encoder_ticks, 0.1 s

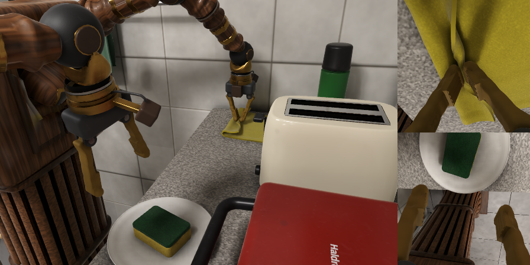R joints 107 48 80 119 104 77 -93, 399 -155 176, 0 17 -99, -30 -94 -16, 85. L joints 113 -7 -39 92 60 -46 24, 474 402 29, -1 0 -100, 100 -7 -1, 2. Torso joints 386. Camera 663 -480 430, -32 83 -45, 94 34 -5
3267,2596,2956,3403,3229,2928,984,85,3336,1968,1600,3089,2728,1521,2325,2,386

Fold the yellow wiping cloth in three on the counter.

3267,2596,2956,3403,3229,2928,984,85,3335,1967,1600,3088,2727,1520,2327,13,386
